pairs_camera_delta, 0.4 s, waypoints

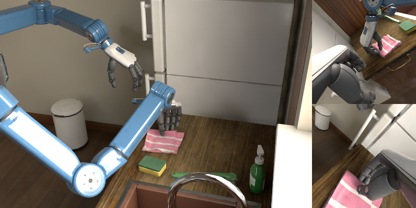R 31 113 1704, 4 88 48, 16 -48 86, 11, tips 21 48 177, 30 80 178, 6 81 178, -18 80 173, -39 84 155. L -144 -87 1761, 4 86 52, -95 -13 28, 80, tips 21 -16 176, 29 -117 178, 6 -117 178, -17 -118 173, -39 -120 155. Camera 1001, -4 -86 -52

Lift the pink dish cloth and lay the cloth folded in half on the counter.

R: position x=+0 y=+0 z=+7 rotation rx=+0.1 ry=-0.1 rz=+0.0 grip=-8 thumb thumb_x=+0 thumb_y=+0 thumb_z=-1 index index_x=+0 index_y=-10 index_z=+0 middle middle_x=+0 middle_y=-8 middle_z=+0 ring ring_x=+0 ring_y=-7 ring_z=+0 little little_x=+0 little_y=-8 little_z=+0 | L: position x=+0 y=+0 z=+0 grip=+1 thumb thumb_x=-1 thumb_y=+0 thumb_z=+0 index index_x=+0 index_y=+0 index_z=+0 middle middle_x=+0 middle_y=+0 middle_z=+0 ring ring_x=+0 ring_y=+1 ring_z=+0
